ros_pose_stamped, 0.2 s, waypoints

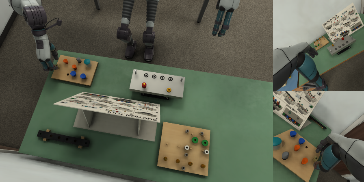R 693 -331 871, 0 0 -100, 99 10 0, 36, tips 22 30 153, 34 86 155, 9 86 154. L 481 444 1109, 0 0 -100, -100 0 0, 119, tips 21 14 152, 30 -130 154, 6 -130 154. Base. Camera 1112 233 1772, -35 -10 -93, -19 98 -3
right_pose: {position: {x: 0.6931, y: -0.3308, z: 0.8711}, orientation: {x: -0.671, y: -0.742, z: -0.001, w: 0.002}}
right_gripper: {position: 0.0362}
right_thumb: {thumb_x: 0.0216, thumb_y: 0.0298, thumb_z: 0.1532}
right_index: {index_x: 0.0341, index_y: 0.0863, index_z: 0.1545}
right_middle: {middle_x: 0.0088, middle_y: 0.0865, middle_z: 0.1543}
left_pose: {position: {x: 0.4809, y: 0.4437, z: 1.1087}, orientation: {x: 0.707, y: -0.707, z: 0.000, w: 0.000}}
left_gripper: {position: 0.1190}
left_thumb: {thumb_x: 0.0214, thumb_y: 0.0135, thumb_z: 0.1519}
left_index: {index_x: 0.0299, index_y: -0.1296, index_z: 0.1536}
left_middle: {middle_x: 0.0058, middle_y: -0.1301, middle_z: 0.1545}
base: {forward: 0.0000, left: 0.0000, turn_left: 0.000}

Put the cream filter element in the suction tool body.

right_pose: {position: {x: 0.6943, y: -0.3311, z: 0.8471}, orientation: {x: -0.668, y: -0.744, z: 0.003, w: 0.000}}
right_gripper: {position: 0.0297}
right_thumb: {thumb_x: 0.0221, thumb_y: 0.0382, thumb_z: 0.1516}
right_index: {index_x: 0.0336, index_y: 0.0827, index_z: 0.1538}
right_middle: {middle_x: 0.0090, middle_y: 0.0832, middle_z: 0.1535}
left_pose: {position: {x: 0.4811, y: 0.4436, z: 1.1088}, orientation: {x: 0.707, y: -0.707, z: 0.000, w: 0.000}}
base: {forward: -0.0005, left: -0.0004, turn_left: 0.000}
